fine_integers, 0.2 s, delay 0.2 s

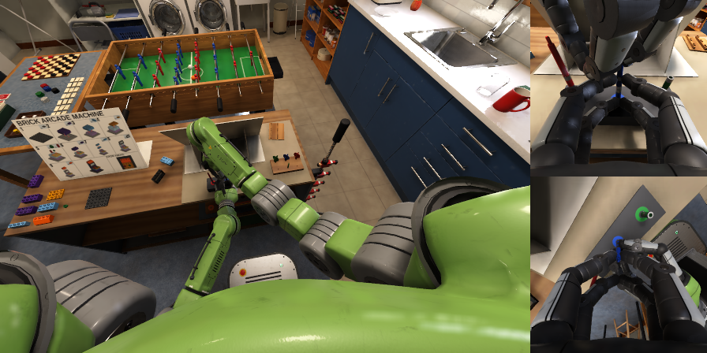R 513 115 887, 0 0 -100, -73 -68 0, 1, tips 19 -8 147, 18 9 147, -18 6 146, -18 -5 146. L 511 103 831, 94 2 -34, 2 -100 0, 4, tips 19 10 146, 18 -9 147, -18 -5 146, -18 8 146. Base. Camera 98 -10 1549, 49 -8 -87, -16 -99 0
51276,11535,88660,28781,-12502,-42,116,1857,-828,14688,1842,888,14722,-1842,610,14565,-1842,-544,14566,51137,10306,83058,-25522,-266,-18012,390,1871,1044,14605,1842,-947,14683,-1842,-476,14631,-1842,761,14626,0,0,0

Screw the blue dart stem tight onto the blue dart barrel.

52875,11896,88631,19204,-24823,-6,0,1861,72,14292,1842,-478,14131,-1842,-361,14110,-1842,427,14108,51136,10337,83051,-25528,-275,-18011,0,1870,666,14442,1842,-413,14483,-1842,112,14381,-1842,206,14404,-1,13,-3
